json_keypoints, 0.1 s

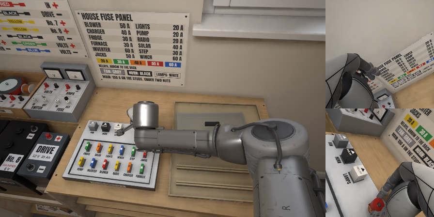R 702 -53 61, 0 0 -100, 90 43 0, 11, tips 15 32 134, 16 71 135, 7 47 80, -11 44 71. L 688 70 619, 0 0 -100, -100 0 0, 104, tips 9 10 133, 25 -112 135, 7 -113 135, -11 -113 131. Base. Camera 257 -187 711, 65 4 -76, 2 -100 -3
{"right": {"points": [702.0, -53.5, 181.0, 687.9, -60.3, 60.9, 716.2, -46.6, 61.0], "thumb": [15.5, 31.7, 134.0], "index": [16.2, 71.5, 135.3], "middle": [6.6, 47.1, 80.3], "ring": [-10.6, 43.6, 71.0]}, "left": {"points": [688.5, 69.9, 739.0, 626.4, 70.0, 619.1, 750.1, 70.0, 618.8], "thumb": [8.8, 9.9, 133.1], "index": [24.9, -112.5, 134.8], "middle": [6.5, -112.6, 135.3], "ring": [-11.3, -113.2, 131.3]}, "base": [0.0, 0.0, 0.000]}

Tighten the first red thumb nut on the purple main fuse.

{"right": {"points": [702.5, -53.9, 180.8, 693.4, -58.1, 60.8, 711.5, -49.6, 60.8], "thumb": [16.5, 46.9, 129.5], "index": [18.2, 55.4, 130.8], "middle": [6.6, 47.0, 76.2], "ring": [-10.6, 43.6, 68.5]}, "left": {"points": [688.6, 69.9, 738.9, 626.5, 70.0, 619.0, 750.2, 70.0, 618.8]}}
